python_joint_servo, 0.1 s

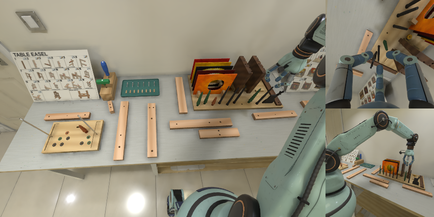R joints 30 43 61 3 70 -36, 548 -309 243, 0 0 -100, 100 10 0, 36, tips 0 -26 147, 22 13 147, -22 13 147. Torso joints 302. Base. Camera 40 215 741, 54 2 -84, 5 -100 0
arm.servo_j([0.516, 0.747, 1.072, 0.053, 1.228, -0.627])
arm.gripper.move(0.036)
arm.move_thumb(0.000, -0.026, 0.147)
arm.move_index(0.022, 0.013, 0.147)
arm.move_middle(-0.022, 0.013, 0.147)
torso.move(0.302)
base.move(0.000, 0.000, 0.000)

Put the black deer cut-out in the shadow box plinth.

arm.servo_j([0.515, 0.746, 1.074, 0.053, 1.227, -0.626])
arm.move_index(0.023, 0.013, 0.147)
arm.move_middle(-0.023, 0.013, 0.147)
base.move(0.002, -0.031, 0.000)
